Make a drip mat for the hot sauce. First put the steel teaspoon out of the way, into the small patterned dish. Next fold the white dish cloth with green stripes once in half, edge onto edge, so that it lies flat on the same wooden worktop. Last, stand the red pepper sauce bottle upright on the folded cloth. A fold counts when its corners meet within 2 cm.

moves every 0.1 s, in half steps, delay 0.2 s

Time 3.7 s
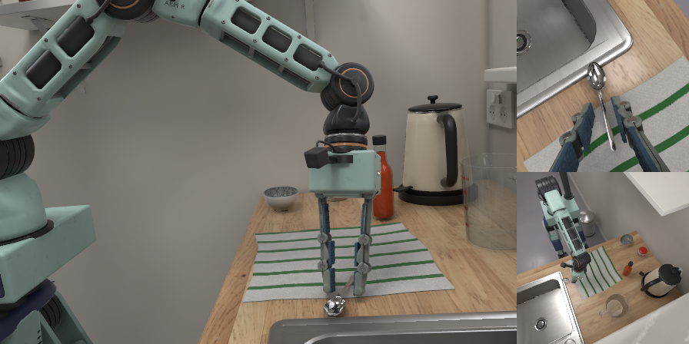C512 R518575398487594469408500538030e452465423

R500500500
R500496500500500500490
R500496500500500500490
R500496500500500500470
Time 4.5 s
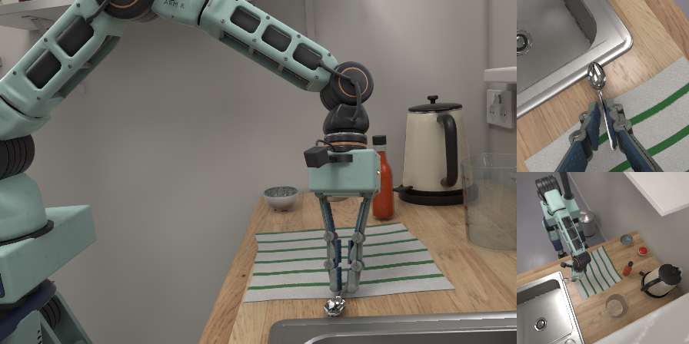C512 R518574398487594469408500538006e452465423

hold
R500496500
R499478502
R498454511
R497434530500498500500
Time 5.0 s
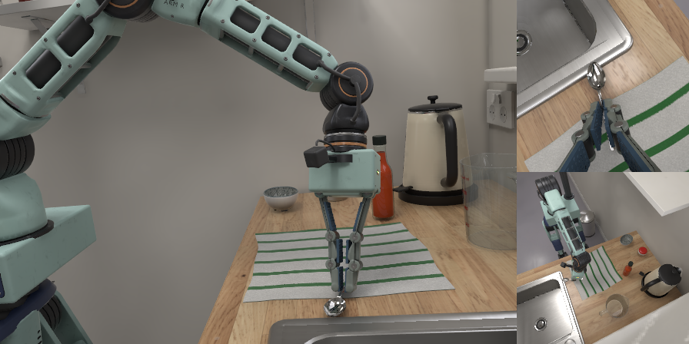C512 R518574398487594469408500538006e451464423

R493428549502496501500
R487448575506494501500
R483476596510490500500
R484492606510490500500
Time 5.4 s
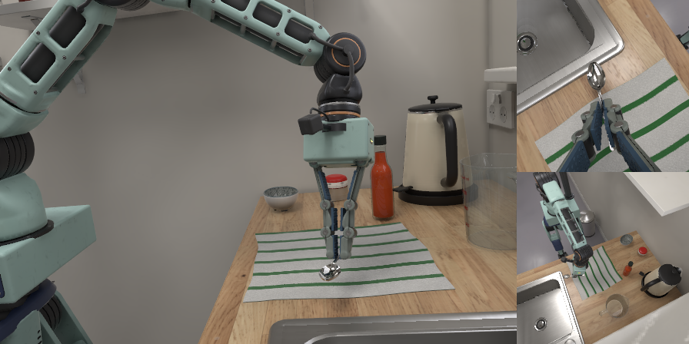C512 R517559409489595471407500536006e445457427

R484496606512490499500
R484496606512490499500
R482496607512490499500
R484494608512490497500
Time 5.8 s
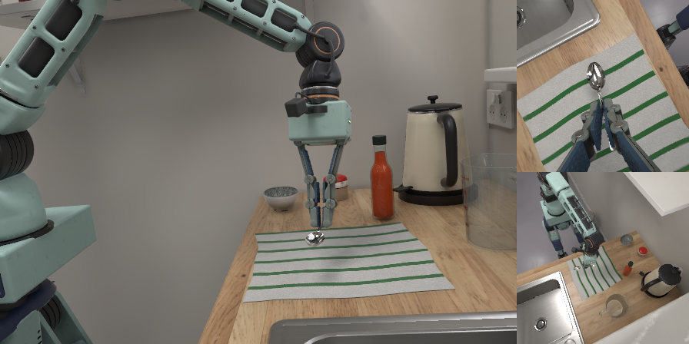C512 R514558429491597477404498529006e441453433

R484494606512490497500
R482494607512490499500
R483494605512490499500
R484494606512490499500
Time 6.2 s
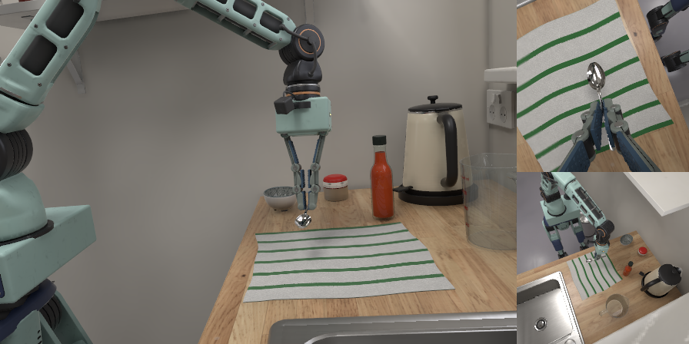C512 R510557453495599484402498521006e439451438

R484496606512490497500
R482496607512488497500
R482494607512488499500
R482494607512490499500
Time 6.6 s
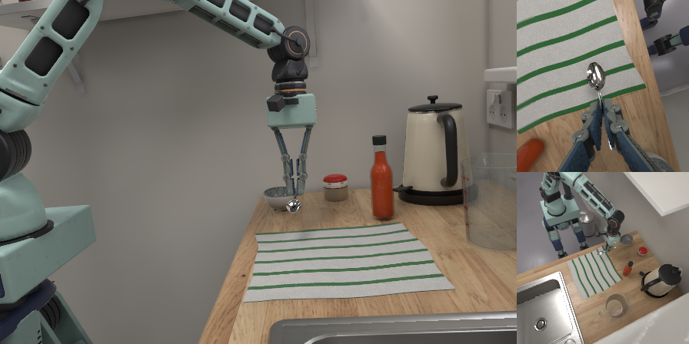C512 R507556476497600492401498513006e438452444

R484496606512490497500
R484496606512490497500
R483494605512490497500
R484496600510490498500
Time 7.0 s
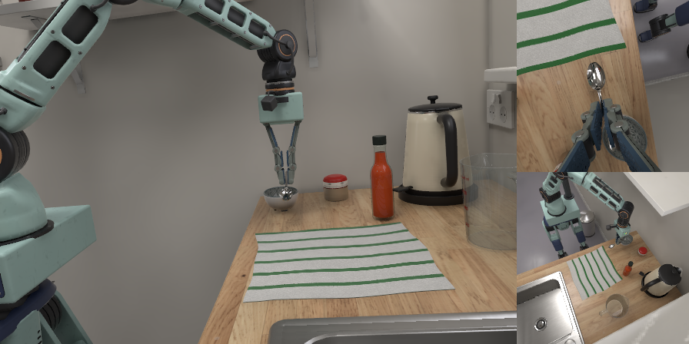C512 R504555499499600500400499505006e439454451

R484496592510492498500
R488498571508494500500
R494496545506496499500
R496498519504498499500
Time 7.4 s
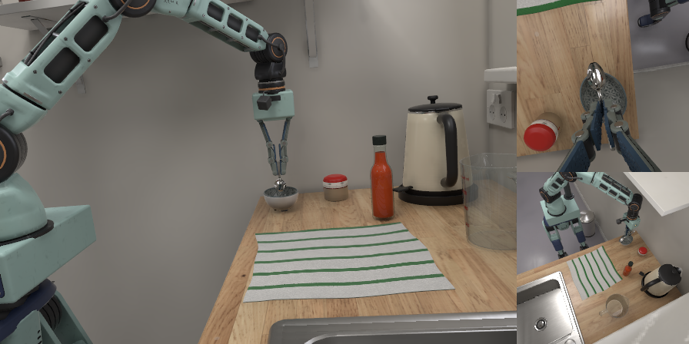C512 R500554520500600507400500498006e440458458

hold
R500500500
hold
R500502502
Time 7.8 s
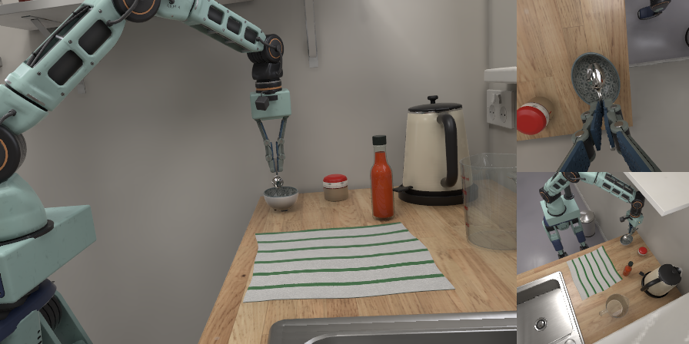C512 R500554524500600509400500497006e440458459

R502516501
R505530503
R507536503
R504532501
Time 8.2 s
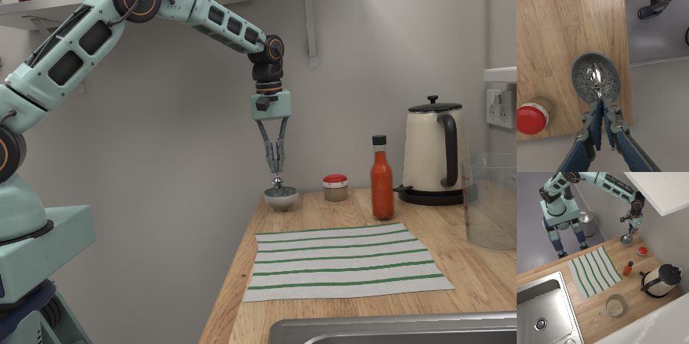C512 R500556524500600509400500497006e441460460

R502526501
R500522500500500500520
R500514500
hold
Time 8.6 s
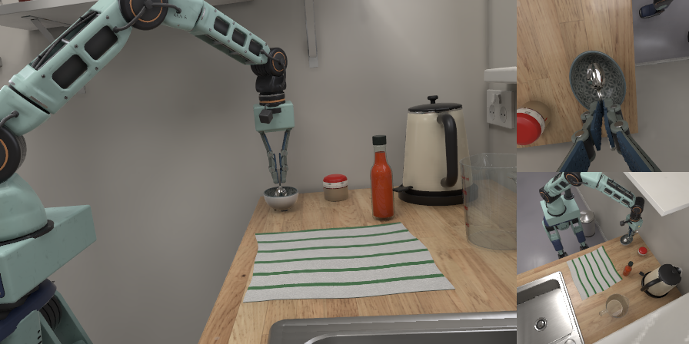C512 R501563525500600509400500497006e443462461

R500500500
hold
hold
hold
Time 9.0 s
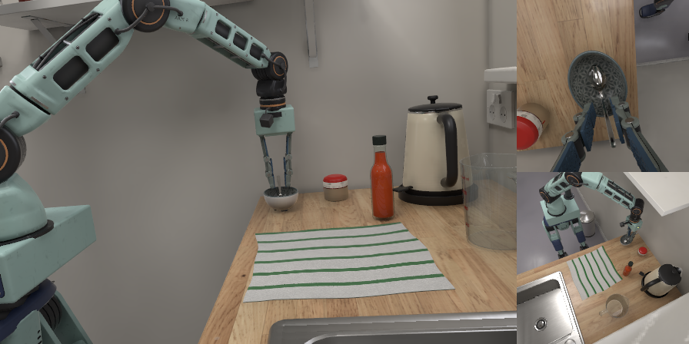C512 R501564525500600509400500497026e443463461

hold
R500476498
R500452490
R495446462
R489460433496502501500
R483486409494504501500
